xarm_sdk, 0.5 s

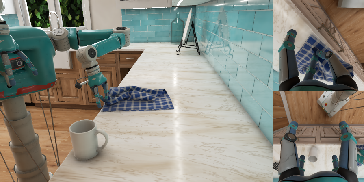R 419 1 233, 0 0 -100, 0 100 0, 126, tips 0 -73 123, 72 0 123, 0 72 123, -72 0 123. L 363 338 42, 19 19 -96, -65 -71 -27, 0, tips 0 1 122, 75 0 122, 0 -9 129, -78 0 121. Camera 1141 -23 401, -77 53 -36, 58 81 -3
right.set_servo_cartesian([418.7, 0.9, 232.6, -180.0, -0.1, -180.0])
right.set_gripper_position(850)
right.move_thumb(0.0, -72.5, 123.2)
right.move_index(72.4, 0.0, 123.3)
right.move_middle(0.0, 72.4, 123.3)
right.move_ring(-72.4, 0.0, 123.3)
left.set_servo_cartesian([362.7, 338.3, 42.1, -164.4, -0.5, -42.5])
left.set_gripper_position(0)
left.move_thumb(0.0, 1.2, 122.4)
left.move_index(75.3, 0.0, 121.7)
left.move_middle(0.0, -8.5, 128.6)
left.move_ring(-78.3, 0.0, 121.2)

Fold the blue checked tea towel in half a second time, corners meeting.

right.set_servo_cartesian([418.2, 0.8, 232.8, -180.0, -0.1, -180.0])
left.set_servo_cartesian([366.9, 338.6, 110.4, -175.4, -0.3, -41.4])
left.move_thumb(0.0, -20.7, 105.4)
left.move_index(76.2, 0.0, 121.6)
left.move_middle(0.0, 37.0, 93.9)
left.move_ring(-78.2, 0.0, 121.2)
